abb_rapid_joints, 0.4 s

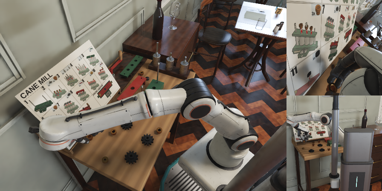R joints -62 37 66 -73 116 79, 462 483 64, 1 -2 -100, 60 -80 2, 17, tips 23 49 175, 33 87 178, 8 88 177, -14 60 79, -31 59 72. Torso joints 379. Camera -29 578 792, 53 -43 -73, -63 -78 0
MoveAbsJ [-62.5,37.1,65.9,-72.8,116.4,79.3], vmax, fine, tool0;
g_MoveTo 17.2;
Set_thumb [22.7,49.0,175.2];
Set_index [33.0,87.5,177.8];
Set_middle [8.2,87.7,177.3];
Set_ring [-14.0,60.5,79.4];
Set_little [-31.0,58.9,72.2];
Set_torso [379.2];

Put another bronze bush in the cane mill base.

MoveAbsJ [-55.6,16.6,93.2,-65.9,86.2,75.0], vmax, fine, tool0;
g_MoveTo 2.4;
Set_thumb [21.6,68.8,168.3];
Set_index [31.1,76.0,174.3];
Set_middle [8.2,76.5,172.2];
Set_ring [-14.2,60.9,79.2];
Set_little [-30.5,58.9,72.1];
